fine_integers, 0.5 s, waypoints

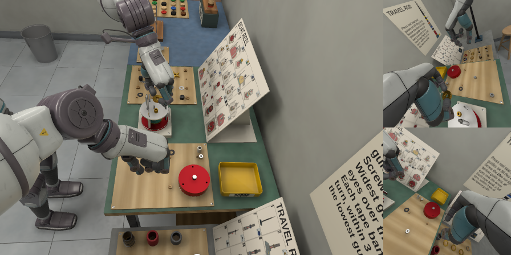R 603 -305 188, 0 0 -100, 100 -1 0, 11, tips 21 36 153, 23 80 155, 9 54 92. L 623 -48 172, 1 0 -100, -61 79 -1, 12, tips 24 -35 133, 26 -79 135, 9 -55 79. Base. Camera 643 -603 728, 11 62 -78, 99 -7 8
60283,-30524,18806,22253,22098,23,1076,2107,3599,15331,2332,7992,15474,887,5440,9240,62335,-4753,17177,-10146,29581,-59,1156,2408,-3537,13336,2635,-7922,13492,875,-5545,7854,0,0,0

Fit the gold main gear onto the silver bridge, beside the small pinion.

60283,-30501,18882,22249,22089,15,1056,2107,3603,15307,2310,8008,15473,885,5462,9229,58406,-485,16192,-8748,30164,11,0,2456,-4125,13112,2725,-7367,13272,877,-5507,7872,-1,-2,2
